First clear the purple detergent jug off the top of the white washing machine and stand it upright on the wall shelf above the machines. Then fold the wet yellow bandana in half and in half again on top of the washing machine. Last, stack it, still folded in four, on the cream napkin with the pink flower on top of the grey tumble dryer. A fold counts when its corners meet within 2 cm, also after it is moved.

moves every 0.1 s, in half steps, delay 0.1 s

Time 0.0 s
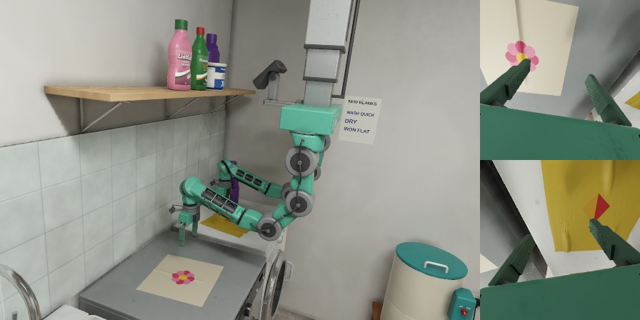C514 R489681664500600500534500594104e579643653 L457681573500600500533500594104e544640545

hold
B500499494
B500495480
B500490462
B500486447
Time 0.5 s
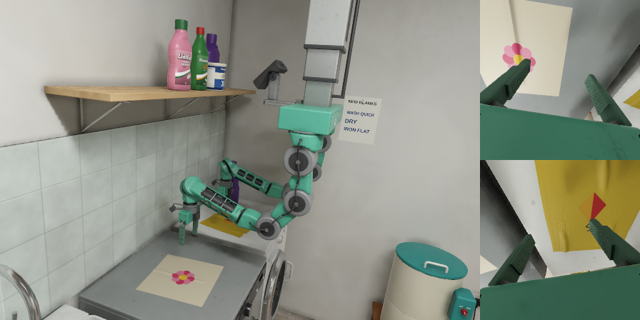C514 R491681668500600500537500593104e581643653 L456681578500600500537500593104e543640546

B501485439
B501485439
B501487446
B500490461
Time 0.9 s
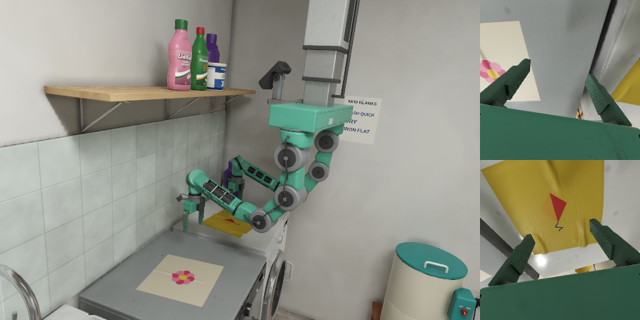C514 R506681687500600500551500586104e593643659 L457681604500600500551500586104e538640560

B500495480
hold
hold
hold
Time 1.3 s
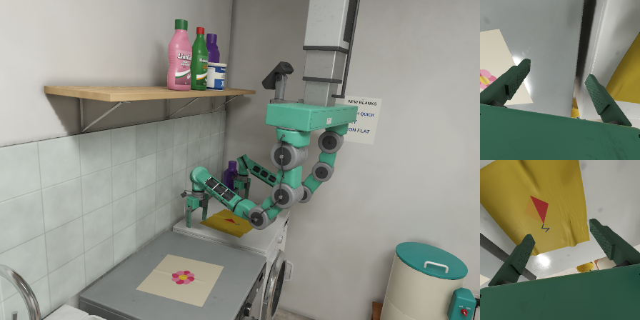C514 R514681695500600500557500582104e598643661 L459681616500600500557500582104e536640566

hold
hold
hold
R499484513504502505500 L500488500
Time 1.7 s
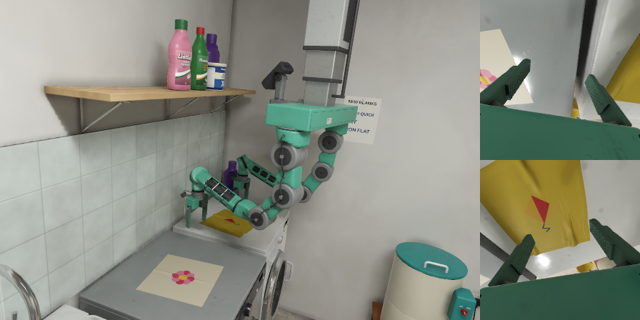C514 R514681695500600500557500582104e598643661 L459681616500600500557500582104e536640566

R498466529508502512500 L500476500
R494446549514504520500 L501464502
R492432561518504525500 L500458500
R492416574521506528500 L500454500
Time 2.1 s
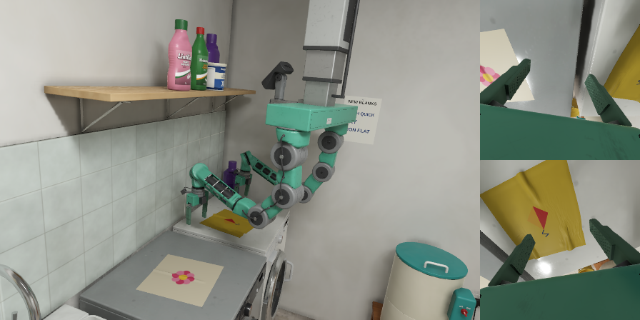C514 R513673703490599507559500581104e600643661 L459675616500600500557500582104e536639566

R491404583525506530500 L500456500
R493400587526506534500 L500464500
R493398587526506534500 L500474500
R494398584526506532500 L500486500
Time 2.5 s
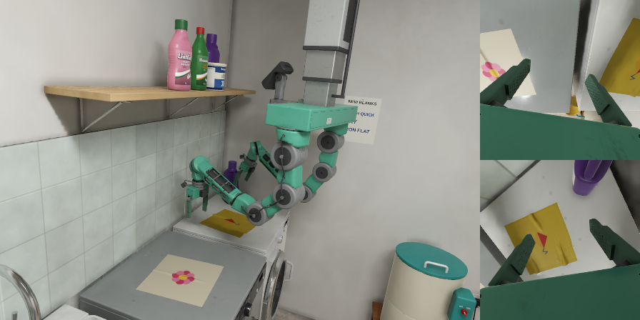C514 R512653720468592525562500579104e602643663 L459667616500600500557500582104e534636567

R492396585528506533500
R493396587528508533500
R495396586527508531500
R496394583527506531500
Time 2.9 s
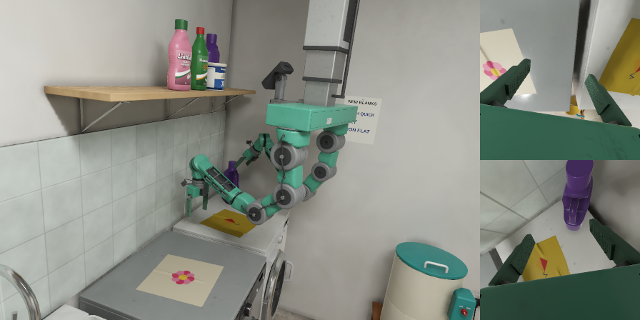C514 R510634736452578541565500576104e601642666 L459666616500600500557500582104e534635568

R496394583529506531500
R499406575526506528500
R498418563522506525500
R500436548518504520500
